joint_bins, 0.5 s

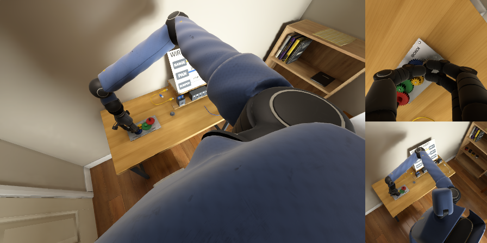R joints 86 25 -110 109 -72 -10 148, 644 -49 53, 0 -1 -100, 91 42 0, 0, tips 0 -12 158, 15 9 160, -15 8 160. Torso joints 798. Base. Camera 111 -50 799, 40 -35 -85, -65 -76 0

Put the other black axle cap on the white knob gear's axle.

128 128 128 128 128 128 128 29 128 119 130 128 138 129 128 139 129 128 128 128 128
